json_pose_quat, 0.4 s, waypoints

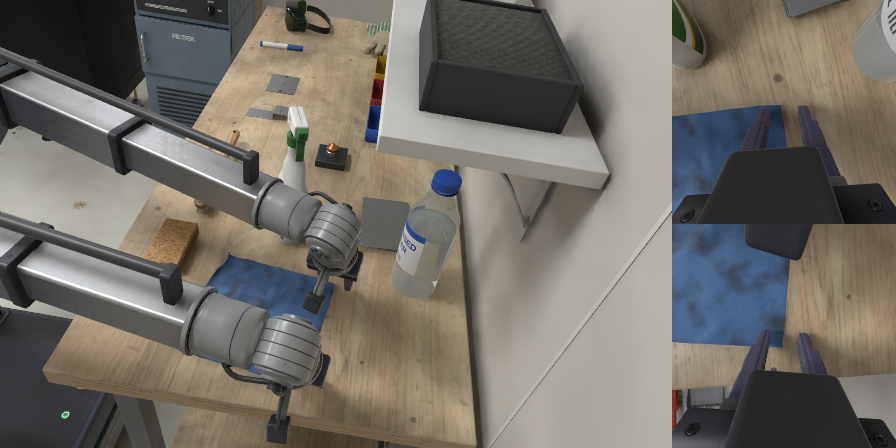R 817 -198 29, 6 43 -90, 99 -15 0, 31. L 845 -10 29, 7 42 -90, 99 -15 1, 31. Camera 837 -596 714, -1 73 -68, 99 12 12
{"right": {"position": [0.817, -0.198, 0.029], "rotation": [0.146, -0.738, -0.637, -0.167], "gripper": 0.031}, "left": {"position": [0.845, -0.010, 0.029], "rotation": [0.140, -0.739, -0.637, -0.170], "gripper": 0.031}}

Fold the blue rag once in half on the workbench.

{"right": {"position": [0.817, -0.197, 0.016], "rotation": [0.092, -0.751, -0.645, -0.106]}, "left": {"position": [0.845, -0.008, 0.015], "rotation": [0.088, -0.749, -0.647, -0.109]}}
